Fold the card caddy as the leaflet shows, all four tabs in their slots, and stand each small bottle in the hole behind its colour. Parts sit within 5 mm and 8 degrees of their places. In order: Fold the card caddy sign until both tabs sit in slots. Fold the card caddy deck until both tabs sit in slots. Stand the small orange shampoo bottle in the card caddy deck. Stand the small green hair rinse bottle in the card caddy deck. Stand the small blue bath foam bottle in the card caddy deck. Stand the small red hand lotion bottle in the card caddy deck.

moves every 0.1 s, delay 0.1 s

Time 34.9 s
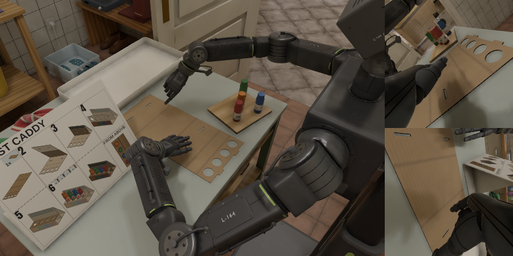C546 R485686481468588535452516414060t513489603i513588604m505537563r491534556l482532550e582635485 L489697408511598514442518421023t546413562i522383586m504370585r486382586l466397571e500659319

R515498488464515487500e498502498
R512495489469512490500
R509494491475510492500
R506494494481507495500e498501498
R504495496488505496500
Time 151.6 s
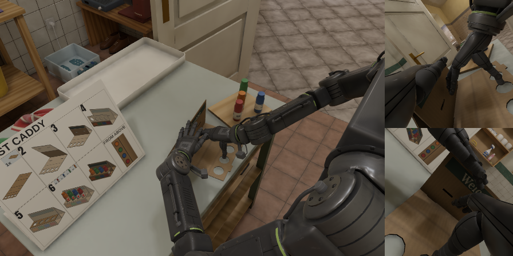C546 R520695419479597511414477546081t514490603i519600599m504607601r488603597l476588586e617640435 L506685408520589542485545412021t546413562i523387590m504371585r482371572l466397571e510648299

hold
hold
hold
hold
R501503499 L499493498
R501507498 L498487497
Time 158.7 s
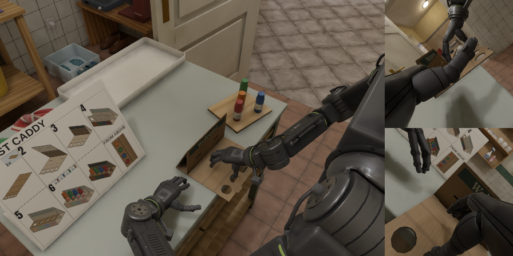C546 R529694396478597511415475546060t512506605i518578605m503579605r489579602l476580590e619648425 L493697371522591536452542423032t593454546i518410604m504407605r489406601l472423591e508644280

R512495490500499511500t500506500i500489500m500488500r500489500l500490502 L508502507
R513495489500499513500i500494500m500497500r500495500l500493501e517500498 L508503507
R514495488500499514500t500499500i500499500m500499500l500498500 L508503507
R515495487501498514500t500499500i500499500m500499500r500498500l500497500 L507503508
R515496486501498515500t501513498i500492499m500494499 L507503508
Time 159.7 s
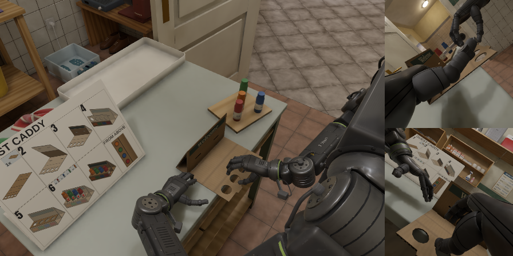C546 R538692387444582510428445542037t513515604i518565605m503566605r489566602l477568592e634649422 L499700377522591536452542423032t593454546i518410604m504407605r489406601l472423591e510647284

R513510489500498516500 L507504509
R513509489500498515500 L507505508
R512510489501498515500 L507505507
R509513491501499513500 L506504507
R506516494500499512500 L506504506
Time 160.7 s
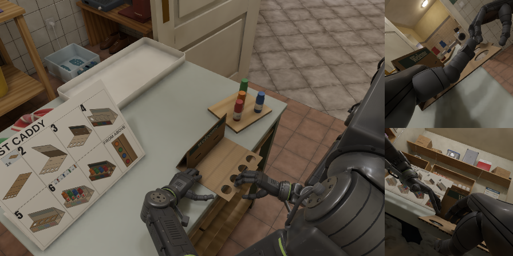C546 R542702382419558508449424539040t513514604i518565605m503566605r489566602l477568592e634653413 L503703383522591536453542423032t593454546i518410604m504407605r489406601l472423591e512649290

hold
R501500500
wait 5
R499499501 L500501499
R498500502 L501503499
R496499503 L501505499
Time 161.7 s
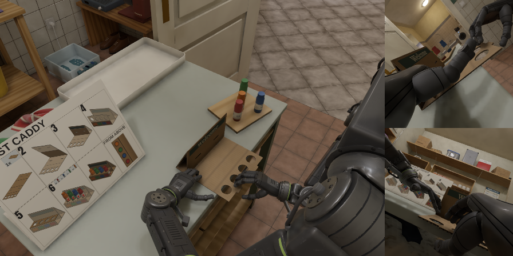C546 R542702382419558508449424539040t513514604i518565605m503566605r489566602l477568592e634653413 L503704383522591536453542423032t593454546i518410604m504407605r489406601l472423591e512649289

R495500504 L501506500
R495499504 L501507500
R495499504 L501507500
R496499504 L501507499
R496500503 L501506499
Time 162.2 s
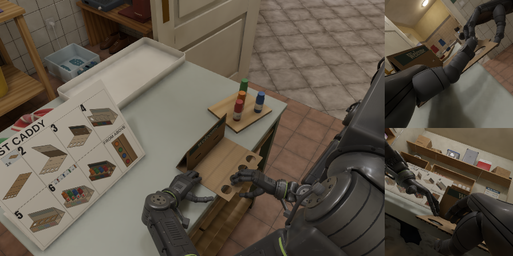C546 R540702384419559508449424539040t513514604i518565605m503566605r489566602l477568592e633653414 L503706383522591536453542423033t593454546i518410604m504407605r489406601l472423591e513650291

R498500502 Li501497499m499501500
R499500501 Lm499503501
Lm499506502
Li501501500m499509502
Li501503501m500511503
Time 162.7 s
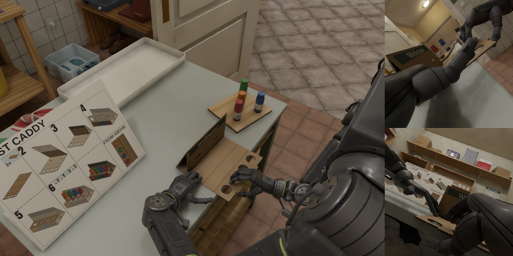C546 R539702385419558508449424539040t513514604i518565605m503566605r489566602l477568592e632653414 L503707383522590537453543423035t593454546i518406602m503405604r489406601l472423591e514650291

Li501504502m500513503
Rt500505500i500495500m500495500r500495500l500495500 Li501505502m500514503
Li500507503m500515503
Ri500495500m500495500r500495500l500495500 Li499507502
Rt500504500i500495500m500495500r500495500l500495500 Li499507502
Ri500495500m500495500r500495500l500495500 Li499506502m500514502
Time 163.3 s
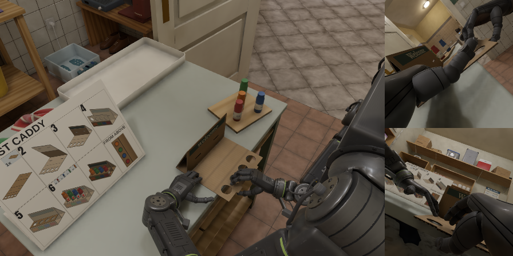C546 R539702385419558508449424539030t513518604i518561605m503561605r489561602l477563592e632653414 L503707383523590538453544423032t593454546i518410604m503407605r489406601l472423591e514650291

Rt500504500i500495500m500495500r500495500l500495500 Li499507502
Rt500504500i500495500m500495500r500495500l500495500 Lm501513501
Rt500504500i500495500m500495500r500495500l500495500 Li499505502m501512501
Rt500504500i500495500m500495500r500495500l500495500 Li499507502
Rt500504500i500495500m500495500r500495500l500495500 Li499506502m501510501
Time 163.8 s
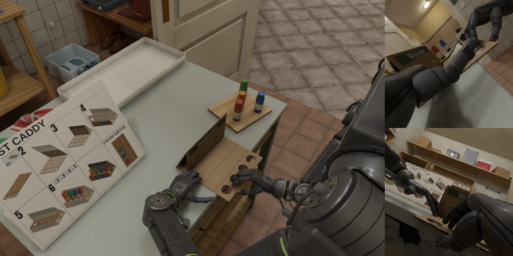C546 R539702385419558508449424539017t513523604i518553605m503553605r489553602l477555592e632653414 L503707384523590538453544423031t593454546i518411604m503408605r489406601l472423591e514650291

Rt500504500i500495500m500500499r500495500l500495500 Li500505502m501510502
Rt499500500i500495500m500500499r500495500l500495500 Lm501509502
Rt500499500i500494500r500494500l500495500 Li501503501m501508503
Rt500506499i500496499m500499500r500497500 Li501500500
Rt502518494i499493496m500496499l500499499 Li501498499
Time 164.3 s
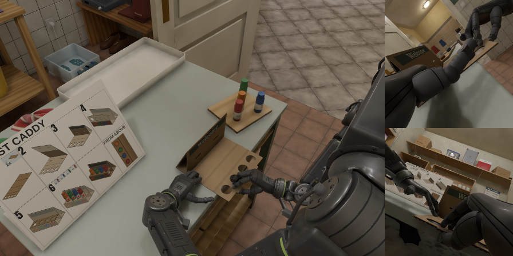C546 R539702385419558508449424539011t512525605i518545606m503552605r489545602l477547592e632653414 L503707383523590538453544423032t593454546i518410604m504408605r489406601l472423591e514650291

Rt503528489i499489494m500494498l501498499 Li500497499m500508502
Rt504529487i499487494m500492497r501499499 Li499496498
Rt503525488i499486493m501490496r501494497 Li499495498m499509501
Rt503522490l501496499 Li499495498
Li500498499m500509501
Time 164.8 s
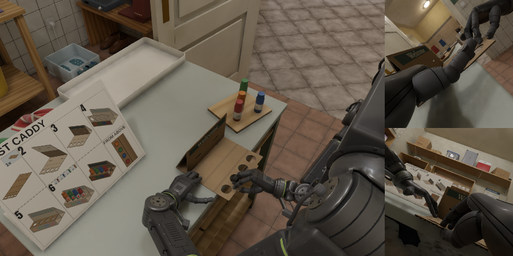C546 R539701385419558509449423539003t513533603i518545605m503552605r489544602l477548592e632653414 L503707383522590538453544423034t593454546i518407603m503407605r489406601l472423591e514650291

Rt503524488i499484492m500489495 Li500502501m500511501
R500498500498500497500t504526487i499483491m500489495r501495498
R499493501496500495500i499482491m500488495e502496508 Li501501501m500512502
R499489502495501492500 Li501502501m501513503
R498486502493501491500 Li501504501m501511504
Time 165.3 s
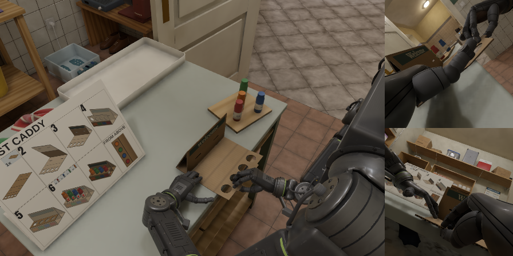C546 R539700385420559507448425540001t513533603i517544605m503550605r489543602l477547592e633653415 L503707383522590537453544423034t593454546i518407603m503407604r489406601l472423591e514650291

R497485503493501491500 Li501504502m501510504
R496484503492500491500 Li501504502
R496485504492500490500 Li500506502m500511503
R496485504492500490500 Li499506502m500511502
R496486504492500490500 Li498502501m499511501
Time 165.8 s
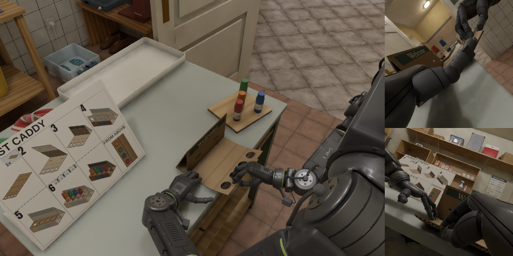C546 R538695386428569502439436547000t513534603i518543604m503548604r489542602l477546592e635650419 L503706383523590538453544423032t593454546i519411604m504408606r489406601l472423591e514650291

R495486503492500490500t503524487i498485492m501493496r501498499l500497499 Li498499499m499509500
R495487503492500489500 Li498497499m499507500
R494486503492500489500 Li499496498
R494486504492500488500m500495497r501496498l501497499 Li500498499
R494487505491500488500 Li501501501m500509502
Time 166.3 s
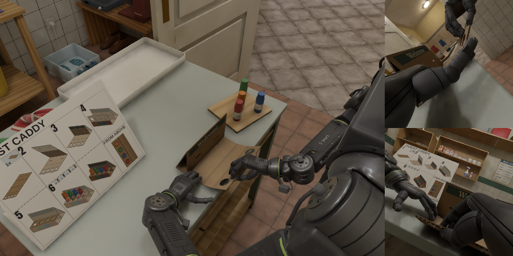C546 R536690387438579494431450553000t513534603i519542604m504546603r490542602l477545591e635647423 L503707383523590537453544423034t593454546i517407602m503407604r489406601l472423591e514650291

R494487506491500488500 Li501503501m500510503
R494488506491500489500 Li501502501m501510504
R493488506491500489500e486490516 Li501505502m501509504
R493489506491500488500 Li501507503m500510504
R492490506491500488500 Lm500511503
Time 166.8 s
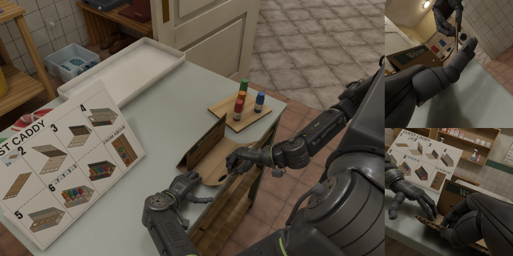C546 R533686389451586483425469558000t513534603i519542604m504546603r490542602l477545591e632645428 L503707383522590538453544423033t593454546i518409603m504406605r489406601l472423591e514650291

R493490506492500488500 Li500507502m499512502
R493491506492500489500 Li500505502m499510501
R493491506492500489500 Li500503501m499508500
R492492506491500489500i498486493m500497499 Li499502501m499506500
R492492506492500489500 Li499501500m499507500
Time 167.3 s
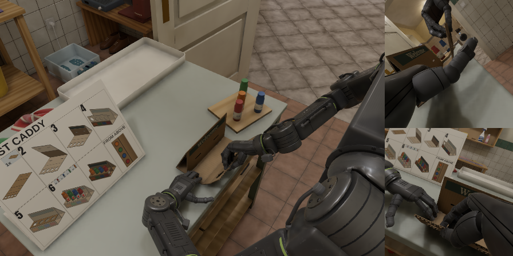C546 R530683392465590473421488560000t513534603i518542604m504546603r490542602l478544591e626641434 L503707383523590538453544423033t593454546i518410604m503407605r489406601l472423591e514650291

R492493506492500489500
R493494506492500489500 Li500499500m499508501
R495496505493500490500 Li500498499m500509502
R496497504493500490500 Li501497499m500509503
R497498503494500491500e487492507 Lm501509504
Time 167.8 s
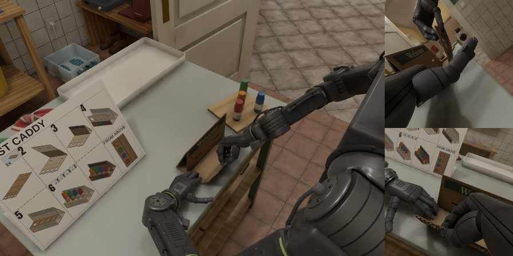C546 R528681393478590463421505561000t512534603i516542604m504546603r490542602l477544591e620638437 L503707383523590537453544423033t593454546i517409603m503407604r489406601l472423591e514650291

R498499502493500491500 Li502496498m501508504
R499500501494500492500t505524487r500495497l500497499 Li501499499m501509504
R500501500494500492500 Li500501500m500511503
Lm500512502
Rt506525487r501497499 Li499500500m499510501
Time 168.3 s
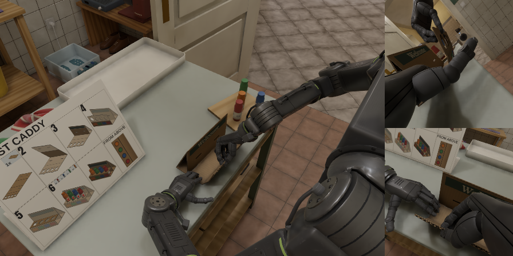C546 R527681394488589456422519559000t512533603i516542604m504546603r489541601l477544591e616635439 L503707383523590538453544423033t593454546i519409603m504406606r489406601l472423591e514650291

Li498497499m499508500
Li498495497
Li498495498
Li500499499m500510501
Li501502501m500512502
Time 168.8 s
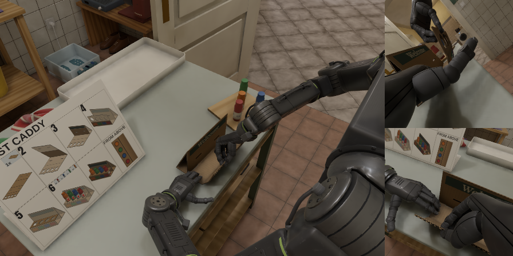C546 R527681394489589455422520559000t512533603i516542604m504546603r490542602l477544591e615635440 L503707383522590537453544423035t593454546i517405601m503406604r489406601l472423591e514650291

R500501500499501498500 Li501504502m500513503
R499502501498501497500 Li501504502m500512503
R498502501 Li501502501m500511504
R497502502498501497500 Li501502501
R497503502498501497500 Li501505502
R495504503498501497500i500487493m500498500r500498498l499498499 Li501507503m501511503
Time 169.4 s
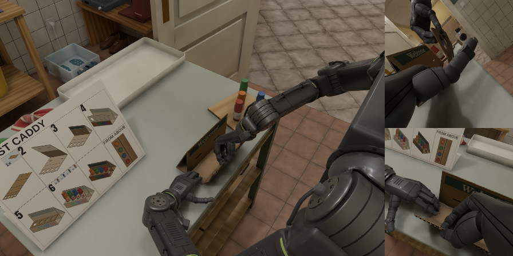C546 R527681394490588454423523560000t512533603i516541604m504546603r490541602l477544591e614635440 L503707383522590538453544423034t593454546i518408603m503407605r489406601l472423591e514650291

R494505504498500497500 Li500507503m501512502
R493506504
R493507505499500498500i499489495r501497499 Li499504501m501510501
R492508505 Li499501500m502509500
R492509505t504528484i498488493m500498498r501500500l500501501 Li499500500m502507500
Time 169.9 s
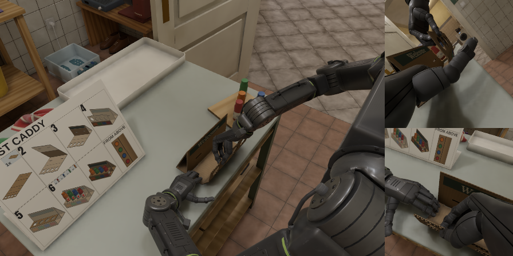C546 R525682396492587452424526559000t514532603i519540604m504544603r490539600l477542590e613634440 L503706383522590538453544423032t593454546i518411604m503408605r489406601l472423591e514650291

R491509505r500502501l500502501 Li500503501m503507500
R492509505 Li500505502m503507501
R492508505t503527485m500499500r500499499 Li501505502m503507502
R493507504t502525487i498485492 Lm502507503
R494506503 Lm501507504
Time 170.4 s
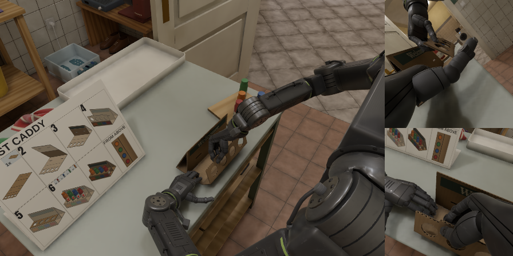C546 R522684398493587452424527559000t515535602i519543604m504544602r490540601l477544591e611635440 L503707383522590537453544423033t593454546i519409604m505407604r489406601l472423591e514650291

R495506502t502523488i498483491m500497499r500498499 Li499503501m499507504
R495505502t502522488i499482490r500497499 Li498501500m498508503
R495505502 Li498499500m497508502
R495504502 Li498498499m497509501
Rr501500500 Li500497499m498507500
